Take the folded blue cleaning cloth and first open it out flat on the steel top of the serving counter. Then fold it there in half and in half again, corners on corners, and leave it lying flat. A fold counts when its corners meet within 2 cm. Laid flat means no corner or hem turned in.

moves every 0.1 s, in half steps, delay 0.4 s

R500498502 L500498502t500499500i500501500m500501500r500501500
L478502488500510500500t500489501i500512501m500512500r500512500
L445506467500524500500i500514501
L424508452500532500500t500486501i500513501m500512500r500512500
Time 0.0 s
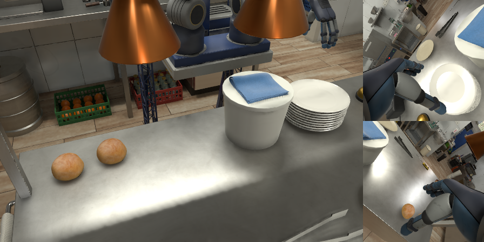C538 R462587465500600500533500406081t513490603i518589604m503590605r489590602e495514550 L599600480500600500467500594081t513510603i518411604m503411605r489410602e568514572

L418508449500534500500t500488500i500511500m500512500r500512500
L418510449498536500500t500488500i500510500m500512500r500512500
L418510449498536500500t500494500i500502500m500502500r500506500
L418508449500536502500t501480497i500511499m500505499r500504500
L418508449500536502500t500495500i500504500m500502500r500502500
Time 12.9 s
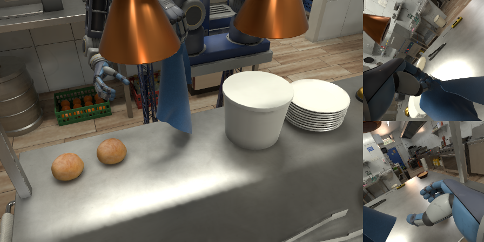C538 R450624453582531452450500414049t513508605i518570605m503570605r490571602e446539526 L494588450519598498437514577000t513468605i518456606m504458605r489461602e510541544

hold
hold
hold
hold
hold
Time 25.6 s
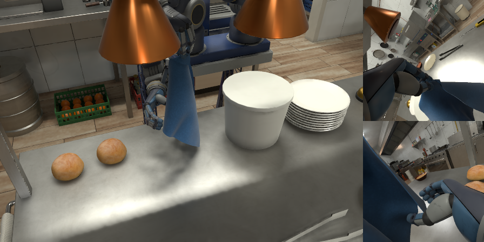C538 R486636430564520426424500434043t513510605i518565605m503565605r490567602e455553499 L499588435525597493422524558000t512468605i518457606m504458605r489461602e508558527

R498496500t500505500i500495500m500495500r500495500
R498496500t500505500i500495500m500495500r500494500
R496498501t500505500i500495500m500495500r500494500
R496498501t500506500i500495500m500495500r500494500
R496498501t500506500i500495500m500495500r500494500
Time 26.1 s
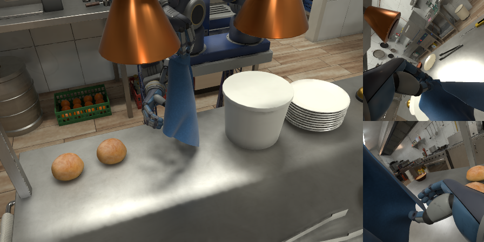C538 R485635430564520426424500434029t513516605i518558605m503558605r490559602e454553499 L499588435525597493422524558000t512468605i518457606m504458605r489461602e508558527

R498496502t500506500i500495500m500495500r500494500
R498496502t500506500i500495500m500495500r500494500
R496496499t500506500i500494500m500495500r500494500
Rt500506500i500494500m500495500r500494500
R498498502t500506500i500494499m500495500r500494499
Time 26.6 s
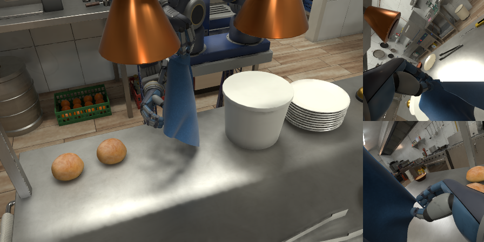C538 R484635429564521426425500434014t513524605i518550605m503550605r490551603e454552500 L499588435525597493422524558000t512468605i518457606m504458605r489461602e508558527

R498498502t500506500i500494499m500494500r500495499
R498498502t500508499i500494498
Ri500497499m500498499
Rt502523491i498488495m501493496
Rt505538481i497480490m501489493
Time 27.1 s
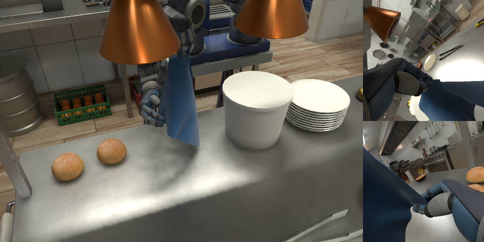C538 R483635429564520426424500434000t513531605i518544606m503543606r489542603e454552500 L499588435525597493422524558000t512468605i518457606m504458605r489461602e508558527

Rt507546470i496473484m502485491
Rm501485491
hold
R504498503i496475485
Rt508541472
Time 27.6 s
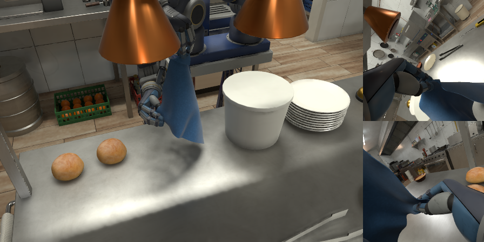C538 R482635429564520426424500434000t512532606i517542605m504541606r489538602e454552500 L499589435525597493422524558000t512468605i518457606m504458605r489461602e508558527

hold
hold
hold
hold
R497496504500498502500 L501496504
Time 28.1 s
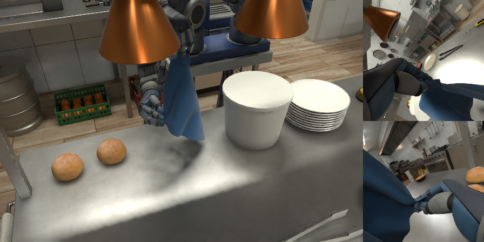C538 R483635429564520426425500434000t511536605i519541605m503540606r489538602e454552500 L499589435525597493422524558000t512468605i518457606m504458605r489461602e508558527

R489488506504488509500e493482523 L502500511500502502500
R478480510509478516500 L502502519501506504500
R471476513511474518500 L502504523501508504500
R471476511510472520500 L502506523501508504500
R471476511510472520500 L502506523501508504500
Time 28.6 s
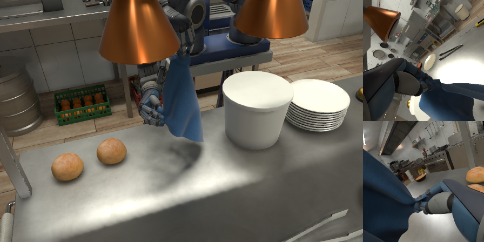C538 R483635429565521426425499434000t511536605i519541605m503540606r489538602e454552500 L499589435525597493422524558000t512468605i518457606m504458605r489461602e508558527

R471476513510474520500 L502506523501508504500
R471476511512474521500 L502506523501508504500
R473476511512472523500 L504506523501506504500
R473476511510472522500 L504506523501506504500
R473476511510472520500 L502506521503508505500
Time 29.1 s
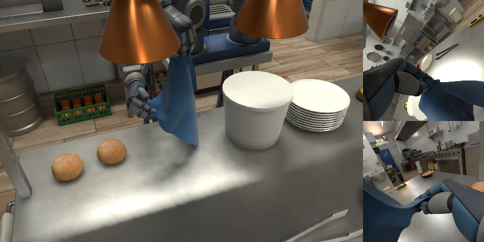C538 R476630432575538446443495418000t511537604i519541605m503540606r489538602e454542511 L499590440521598492426521563000t512468605i518457606m504458605r489461602e508550535

R473478511510472520500 L502506521503508507500
R475476511510472520500 L504506523501508506500
R477476512510474522500 L501506525501508504500
R479476512508474524500 L502506523501506504500
R485476515505476525500t508539473 L504508523503506505500
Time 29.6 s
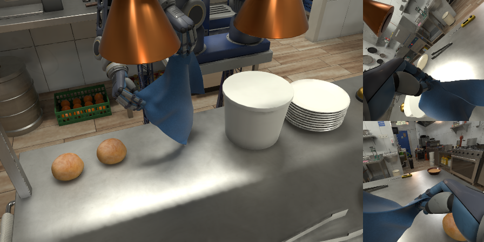C538 R468625435576558470466495406000t511538604i519542605m503541606r489538602e456536518 L499593445516598493429517569000t512468605i518457606m504458605r489461602e510543542

R491474517501478527500 L504508523503508505500
R494472519497480528500 L504508523503508505500
R494474519497480528500 L503508525503508505500
R496474520496480530500 L503508525501508504500
R498474520494480529500 L503510525502506502500
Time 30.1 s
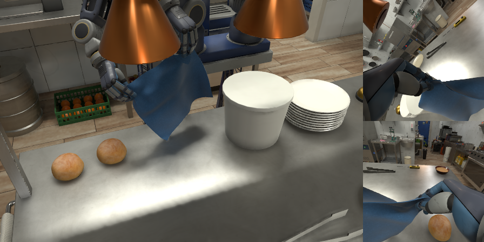C538 R462620438566575492491498400000t511538604i519542605m503541606r489538602e461532519 L499596451511599494434512574000t512468605i518457606m504458605r489461602e513537548

R498474520494478529500 L504510523504506503500
R496474520496478530500 L503510525503508505500
R496474520496480530500 L503510525503508505500
R496474522495480527500 L503510525503508505500
R496474522495480527500 L503510525503506505500
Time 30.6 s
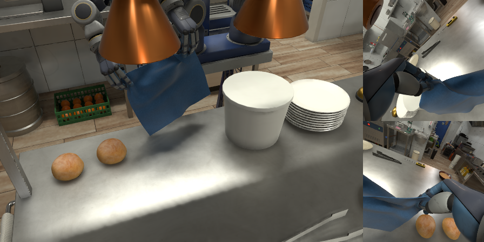C538 R459614443545590500510495401000t511539604i519542606m503541606r489538602e468527524 L500598457507600495439508579000t512468605i518457606m504458605r489461602e516532552

R496474522494480529500 L503510527503506505500
R496474522496480530500 L503510525503508505500
R496476520497482528500 L504508523504508503500
R497486514497488518500 L505504517
R499494506
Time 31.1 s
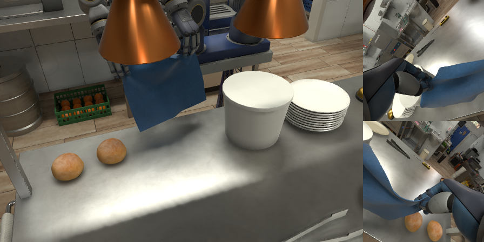C538 R457608448519598502531496405000t511540604i519542606m503541606r489538602e475522530 L500602463502600498444503583000t512468605i518456606m504458605r489461602e520529556

hold
hold
hold
hold
hold
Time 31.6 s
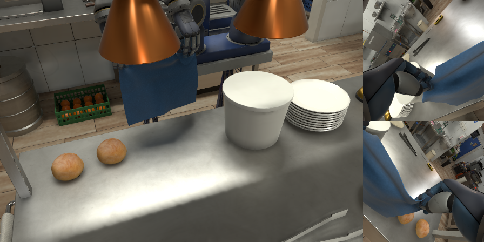C538 R456604451500600500543500410000t511540604i519543606m503541606r489538602e481519534 L500604467500600500448500586000t513468605i519457606m504459605r489461602e523526558

hold
hold
hold
hold
hold
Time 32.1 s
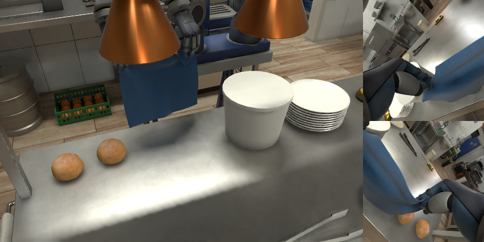C538 R456604451500600500543500410000t511540604i519543606m503541606r489538602e481519534 L500604467500600500448500586000t513468605i519457606m504459605r489462602e523526558

hold
hold
hold
hold
hold
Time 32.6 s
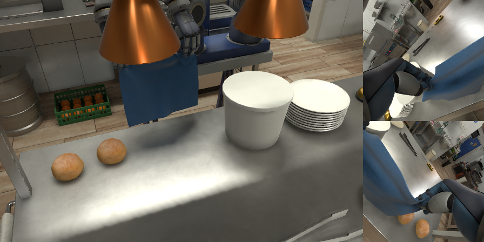C538 R456604451500600500543500410000t511540604i519543606m503541606r489538602e481519534 L500604467500600500448500586000t513468605i519457606m504459605r489462602e523526558

hold
hold
hold
hold
hold
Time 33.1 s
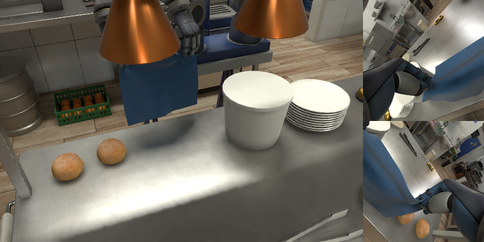C538 R456604451500600500543500410000t511540604i519543606m503541606r489538602e481519534 L500604467500600500448500586000t513468605i519457606m504459605r489462602e523526558

hold
hold
hold
hold
hold
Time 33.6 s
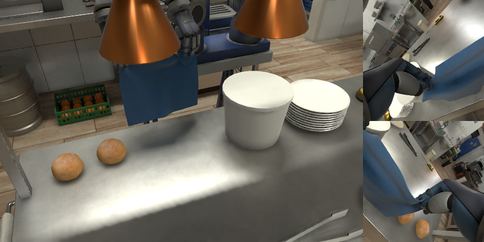C538 R456604451500600500543500410000t511540604i519543606m503541606r489538602e481519534 L500604467500600500448500586000t513468605i519457606m504459605r489462602e523526558

hold
hold
R505518485500506500500 L509522483500498500500
R511540465500510500500 L516544462500496500500
R516552450500508500500 L523552447498496498500
R520552441500506500500 L526552440496496497500
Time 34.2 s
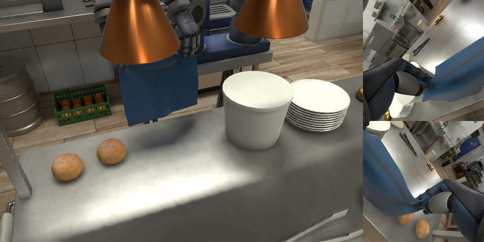C538 R456604451500600500543500410000t511540604i519543606m503541606r489538602e481519534 L500604467500600500448500586000t513468605i519457606m504459605r489462602e523526558

R523552433 L527554434494496497500
R524554429 L528554430494496497500
R526558428 L528556430494496497500
R526560428 L528558430493498495500
R524562429 L528560430491498494500
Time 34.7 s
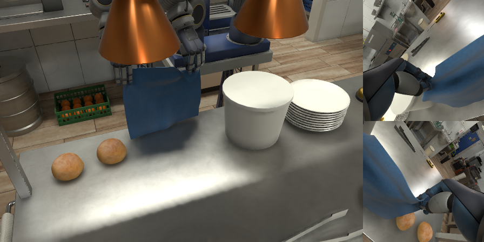C538 R460614441500600501538501407000t511540604i519543606m503541606r489538602e477523525 L504615457501600499446501584000t513468605i519457606m504459605r489462602e518533549

R524562431 L530560432491496494500
R526560432 L530558432491496494500
R526560432 L530556432491498494500e499564441
R525558434 L529554434491498494500e510562441
R525556434 L531552435491498494500e514564442
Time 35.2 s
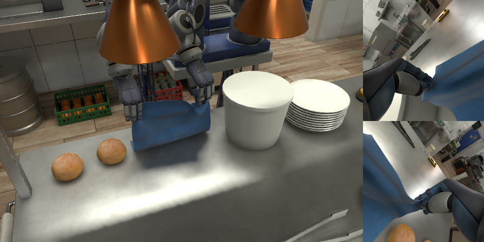C538 R467631421500600501538501407000t511540604i519543606m503541606r489538602e472535506 L511630437504600494444508583000t513468605i519457606m504459605r489462602e511547534

R523554433 L529548434493498495500e517566444
R523550437 L526544438494498497500e520566449
R518544452 L519542455494500497500e514558462
R512536468 L511540476e507546473
R505528483 L497534495e505528485
